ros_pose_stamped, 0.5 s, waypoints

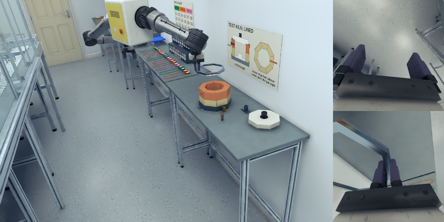R 279 -341 1017, 1 0 -100, -84 54 -1, 11. L 169 522 952, 0 0 -100, 50 -87 0, 94. Base. Camera -732 -1691 1636, 42 77 -48, 84 -53 -12
right_pose: {position: {x: 0.2791, y: -0.3408, z: 1.0167}, orientation: {x: -0.480, y: 0.877, z: -0.003, w: 0.002}}
right_gripper: {position: 0.0107}
left_pose: {position: {x: 0.1695, y: 0.5223, z: 0.9517}, orientation: {x: 0.966, y: 0.260, z: -0.001, w: 0.000}}
left_gripper: {position: 0.0940}
base: {forward: 0.0000, left: 0.0000, turn_left: 0.000}

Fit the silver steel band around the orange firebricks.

right_pose: {position: {x: 0.2122, y: -0.4551, z: 1.0136}, orientation: {x: -0.324, y: 0.946, z: -0.004, w: 0.000}}
right_gripper: {position: 0.0000}
left_pose: {position: {x: 0.1697, y: 0.5222, z: 0.9517}, orientation: {x: 0.966, y: 0.260, z: -0.001, w: 0.000}}
base: {forward: 0.0001, left: -0.0001, turn_left: 0.000}
